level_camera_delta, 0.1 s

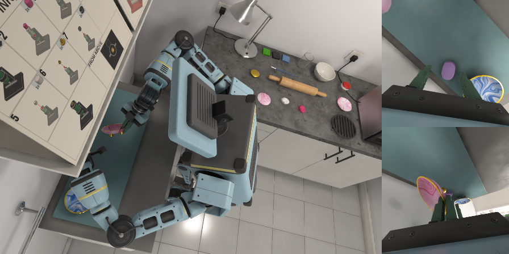R -38 1093 509, -42 79 -44, 77 5 -64, 5. L -174 1143 348, 3 98 18, 31 16 -94, 68. Camera 1250, 22 87 44, 97 -24 0

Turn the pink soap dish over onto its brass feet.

R496510499516493507495 L487519492485497502500
